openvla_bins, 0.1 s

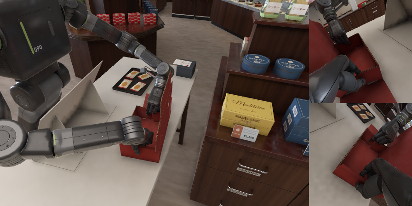R -63 186 758, -1 84 55, 21 -53 82, 0, tips 15 36 123, 17 55 121, 6 45 62, -10 43 56, -22 42 51. L -30 48 940, -25 79 56, 19 -53 83, 0, tips 14 -40 124, 16 -53 126, 6 -45 63, -11 -41 63, -20 -39 54. Base. Camera 1470, 1 -78 -62

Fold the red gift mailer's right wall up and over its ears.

128 129 129 129 128 128 0 128 128 128 128 128 128 128 128 128 128 128 128 128 128 128 128 128 128 128 128 128 0 128 128 128 128 128 128 128 128 128 128 128 128 128 128 128 128 128 128
